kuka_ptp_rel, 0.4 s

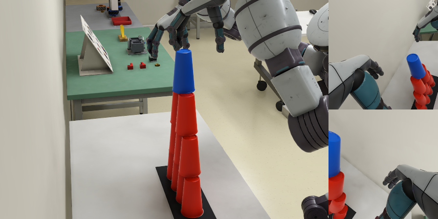R joints 142 32 -68 95 -98 90 -140, 768 -25 482, 1 0 -100, 92 39 1, 102, tips 21 -4 153, 30 119 155, 6 119 155. L joints 146 56 -52 93 90 -109 22, 661 353 611, 0 0 -100, -96 28 0, 102, tips 21 3 153, 30 -119 155, 6 -119 154. Torso joints 272. Base. Camera 657 1653 964, 7 -92 -39, -100 -7 -2

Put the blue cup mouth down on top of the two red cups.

END
